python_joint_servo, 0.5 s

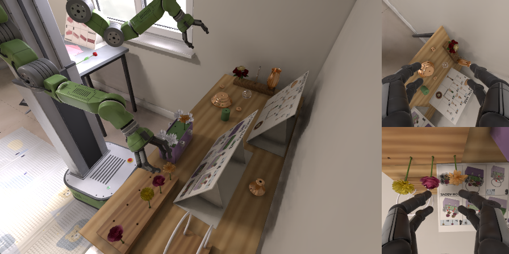R joints 1 -9 43 55 10 -53 -67, 655 -197 930, 68 -9 -73, 14 99 1, 52, tips 18 -34 146, 18 34 146, -18 34 146, -18 -34 146. L joints 34 -13 46 91 146 98 -27, 511 538 1095, 53 41 -74, 58 46 67, 95, tips 18 56 147, 18 -55 147, -18 -55 147, -18 55 147. Torso joints 845. Base. Camera 909 -557 1535, -26 66 -70, 92 38 2
right.servo_j([0.024, -0.156, 0.743, 0.966, 0.177, -0.931, -1.169])
right.gripper.move(0.052)
right.move_thumb(0.018, -0.034, 0.146)
right.move_index(0.018, 0.034, 0.146)
right.move_middle(-0.018, 0.034, 0.146)
right.move_ring(-0.018, -0.034, 0.146)
left.servo_j([0.594, -0.224, 0.809, 1.591, 2.556, 1.712, -0.470])
left.gripper.move(0.095)
left.move_thumb(0.018, 0.056, 0.147)
left.move_index(0.018, -0.055, 0.147)
left.move_middle(-0.018, -0.055, 0.147)
left.move_ring(-0.018, 0.055, 0.147)
torso.move(0.845)
base.move(0.000, 0.000, 0.000)

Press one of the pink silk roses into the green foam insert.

right.servo_j([0.071, -0.119, 0.719, 0.929, 0.123, -0.922, -1.105])
left.servo_j([0.594, -0.225, 0.809, 1.592, 2.556, 1.711, -0.470])
left.move_index(0.018, -0.056, 0.147)
left.move_ring(-0.018, 0.056, 0.147)
